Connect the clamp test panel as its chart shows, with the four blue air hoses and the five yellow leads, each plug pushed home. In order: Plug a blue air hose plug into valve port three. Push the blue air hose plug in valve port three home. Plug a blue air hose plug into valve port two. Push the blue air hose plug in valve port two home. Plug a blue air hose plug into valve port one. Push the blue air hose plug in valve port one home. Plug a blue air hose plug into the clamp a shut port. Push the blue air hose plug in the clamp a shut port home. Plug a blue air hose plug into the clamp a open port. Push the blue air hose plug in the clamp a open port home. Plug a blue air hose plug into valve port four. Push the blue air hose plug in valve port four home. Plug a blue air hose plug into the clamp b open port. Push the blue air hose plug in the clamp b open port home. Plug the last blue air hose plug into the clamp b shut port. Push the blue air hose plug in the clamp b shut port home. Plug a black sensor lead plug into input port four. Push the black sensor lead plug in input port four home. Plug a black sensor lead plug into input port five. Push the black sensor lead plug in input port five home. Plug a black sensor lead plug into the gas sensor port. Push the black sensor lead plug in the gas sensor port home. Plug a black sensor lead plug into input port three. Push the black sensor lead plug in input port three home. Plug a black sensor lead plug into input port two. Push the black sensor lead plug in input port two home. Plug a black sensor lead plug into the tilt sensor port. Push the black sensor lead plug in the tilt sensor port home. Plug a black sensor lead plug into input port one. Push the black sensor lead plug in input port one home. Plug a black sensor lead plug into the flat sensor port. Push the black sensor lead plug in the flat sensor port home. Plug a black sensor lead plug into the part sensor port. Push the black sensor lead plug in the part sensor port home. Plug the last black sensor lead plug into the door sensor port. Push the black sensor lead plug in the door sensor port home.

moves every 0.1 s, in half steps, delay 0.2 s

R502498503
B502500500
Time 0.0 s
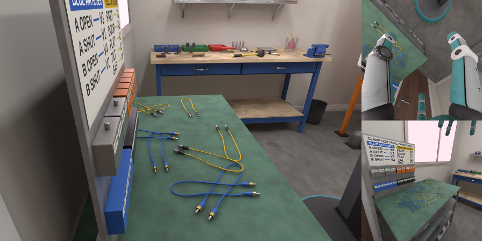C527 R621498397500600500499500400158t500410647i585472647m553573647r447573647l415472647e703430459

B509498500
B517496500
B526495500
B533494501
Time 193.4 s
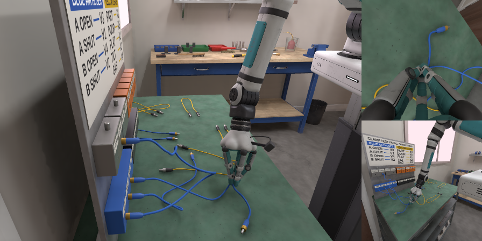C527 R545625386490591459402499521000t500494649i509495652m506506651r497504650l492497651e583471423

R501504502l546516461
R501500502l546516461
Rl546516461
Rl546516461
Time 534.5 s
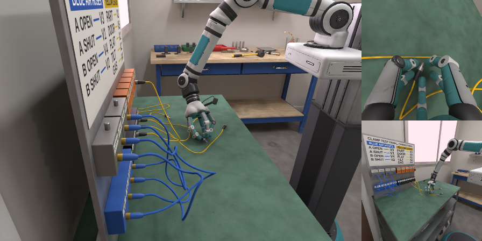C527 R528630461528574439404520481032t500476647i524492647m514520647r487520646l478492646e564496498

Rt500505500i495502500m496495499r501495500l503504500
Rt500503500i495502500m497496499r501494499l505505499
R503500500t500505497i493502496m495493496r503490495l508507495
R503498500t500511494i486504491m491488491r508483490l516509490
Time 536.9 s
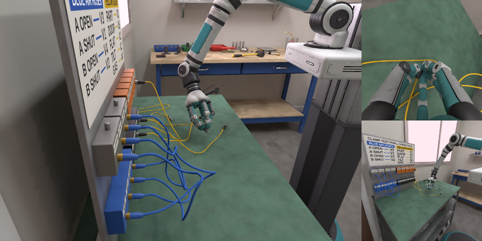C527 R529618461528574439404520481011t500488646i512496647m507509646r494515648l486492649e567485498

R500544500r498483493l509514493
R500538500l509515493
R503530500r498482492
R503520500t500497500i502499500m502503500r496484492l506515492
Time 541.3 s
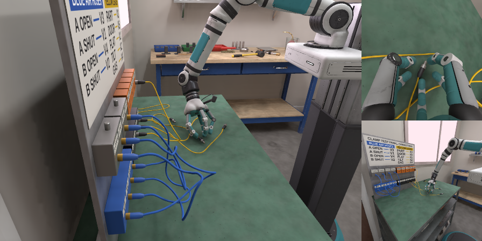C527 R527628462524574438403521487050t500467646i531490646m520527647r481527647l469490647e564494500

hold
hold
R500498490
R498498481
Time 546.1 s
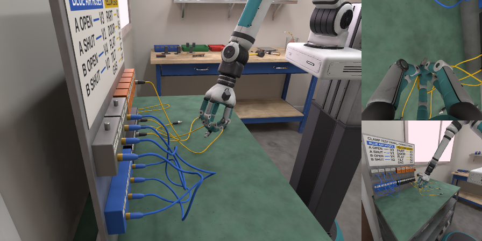C527 R529600422469591472451510586004t500490640i508497639m505506640r496512642l489491642e594455467

R476496466495540514500m487482483r514475478
R474496467493538513500t500515490i479508484m486482482r514474477l526515478
R469496471491538515500
R466496476491540515500
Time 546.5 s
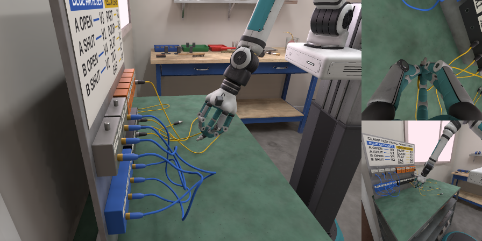C527 R524600414455587482478508597004t500490641i508497640m505506640r497512643l489491643e596458458

R460498481490538516500m486481482
R456500486490536516500i479507483l526515477
R445502492491532512500
R434502496493524511500t500515489
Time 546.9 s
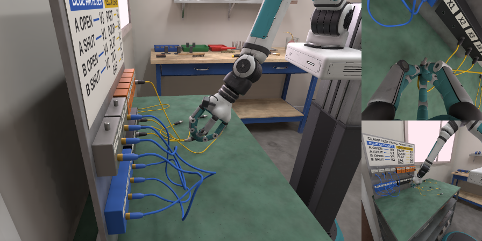C527 R515600409442581491506515599004t500491641i508497640m505506640r497512643l489492643e596463452

R422504500
R416508503
R420510502498500501500
R430508501
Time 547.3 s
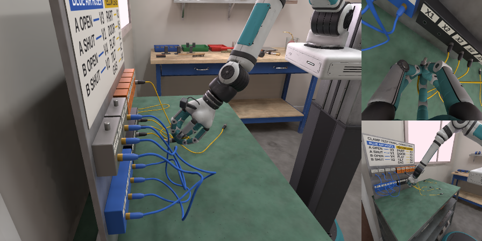C527 R499601408437577497519519596004t500491641i508497640m505506641r497512643l489492643e590472449

R446506502
R460504504
R477500503
R491498505
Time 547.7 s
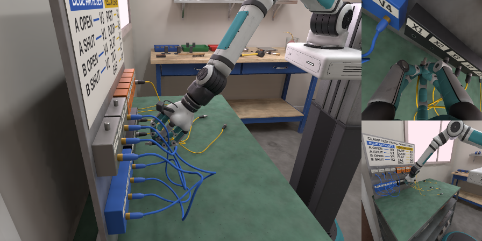C527 R485604408437577497519519596004t500491641i508497640m505506641r497512643l489492643e584481450

R500496503
hold
hold
hold
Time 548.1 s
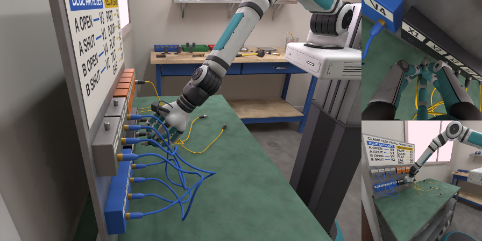C527 R482604408437577497519520596004t500491641i508497640m505506641r497512643l489492643e582483451

hold
hold
hold
hold
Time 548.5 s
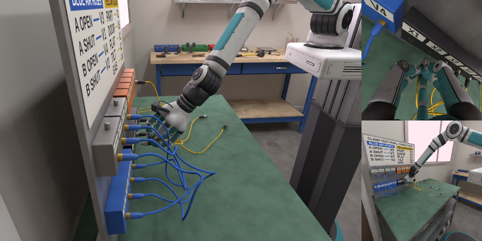C527 R482604408436577497519520596004t500491641i508497640m505506641r497512643l489492643e582483451

hold
hold
hold
R500496503
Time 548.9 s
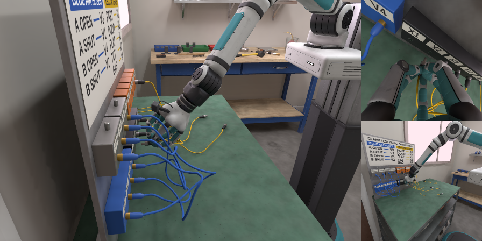C527 R482604408436577497519520596004t500491641i508497640m505506641r497512643l489492643e582483451

R494496502502502499500
R488496501502504496500
R486496501499504496500
R488496501499504496500
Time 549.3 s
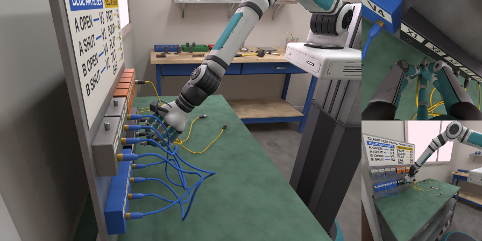C527 R481604408437578498520519596004t500491641i508497640m505506641r497512643l489492643e582484451

R491496502
R493494501
R495496504
R497498502
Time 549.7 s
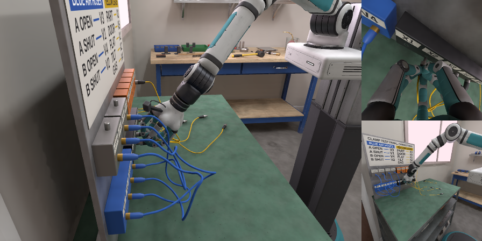C527 R478603408439579499522518596004t500491641i508497640m505506641r497512643l489492643e581486451

hold
R497498502
hold
R494498502
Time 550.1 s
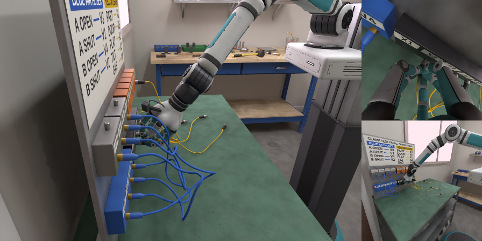C527 R478603408439579499522518596004t500491641i508497640m505506640r496512643l489492643e580487451

hold
hold
R501498504r515473476
R505498503
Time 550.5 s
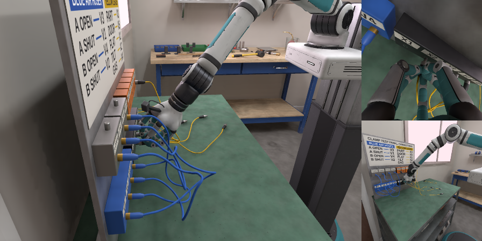C527 R477603408439580499522518596004t500491641i508497640m505506640r496512643l489491643e580487451

R511498504
R514496505
hold
hold
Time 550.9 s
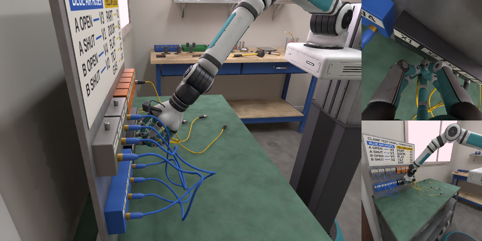C527 R478604408439579499522518596004t500491641i508497640m505506641r497512643l489491643e580486451

R504498502
hold
hold
R499496498500500503500
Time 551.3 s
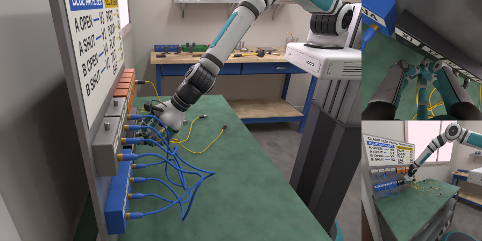C527 R479604408439579499522518596004t500491641i508497640m505506641r497512643l489491643e581485451

R493496495499498506500
hold
R498498501
R500498503
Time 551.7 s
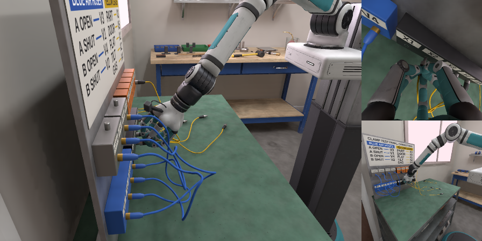C527 R478603407437578498521519596004t500491641i508497640m505506641r497512643l489491643e581486451

R500500503
R500498503
hold
R500498503
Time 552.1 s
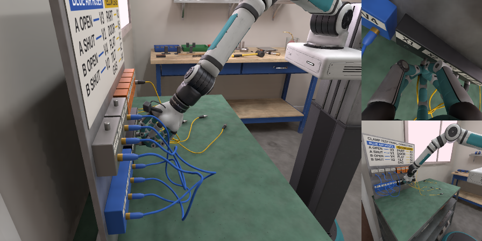C527 R478604407437578498521519596004t500491641i508497640m505506641r496512643l489491643e581486451

hold
R501498502
hold
hold
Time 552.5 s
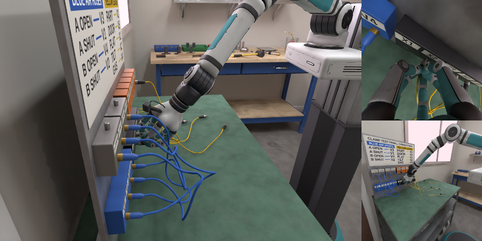C527 R477603407437578498521519596004t500491641i508497640m505506641r496512643l489491643e580487451

R501498502
R498496501
R497498502
R497498502
R497498502500500503500m486481481
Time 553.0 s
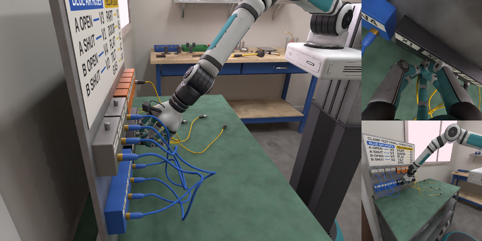C527 R477603407437578498521519596004t500491641i508497640m505506641r496512643l489491643e580487451

R498498501499500508500
R500496503498500514500
R501492502498500520500
R502494503497502525500
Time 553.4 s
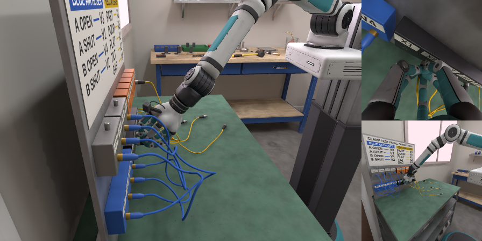C527 R476604407434575498520520596004t500491641i508497640m505506641r496512643l489492643e580487451

R501496502497500528500
R501498502497500528500l527515477
R501498502497500525500
R498496501498500517500
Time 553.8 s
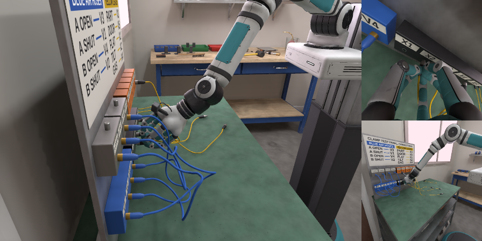C527 R477603407422563497516525595004t500491641i508497640m505506641r496512644l489492643e581487449

hold
hold
R497490502l527514476
R498488501t500510493i484506489m490486488r511479483l521512483
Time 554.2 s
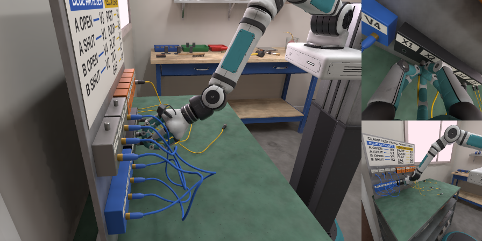C527 R477604407417556496514528595004t500491641i508497640m505506641r496512644l489492644e581489448

R498488501t500499501i498501500m499499499r502492495l506506495
R498486504t500490505i510497506m506509505r494503502l494501502
R498488504t500487505i514496506m509512506r491507503l489500503
Rr490507502l488501502
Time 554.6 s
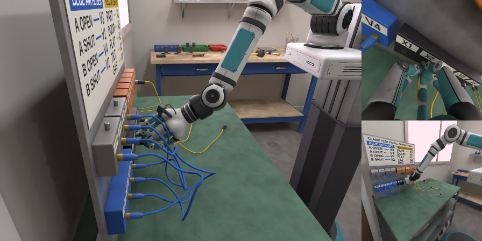C527 R477603407417556496514528595005t500490642i508497641m505507641r496513644l489492644e582489448

Rr491506501l490501502
Rr496502501l496501501
Rt500499500r499500500l501500500
Rt500498500i502500500m501502500r501500500l501499500
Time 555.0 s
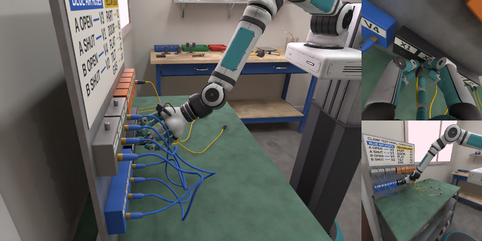C527 R476602407417555496514528595031t500477647i521493647m513518647r485520647l476493647e582489448

R502498503501494504500t500495500i505499500m503505500r499503500l498498500
R501502504502488509500t500495500i505498500m503505500l496498500
R501510504502488509500t500496500r498503500
R500512503501492507500t500503500i498501500m498497500r502498500l503501500
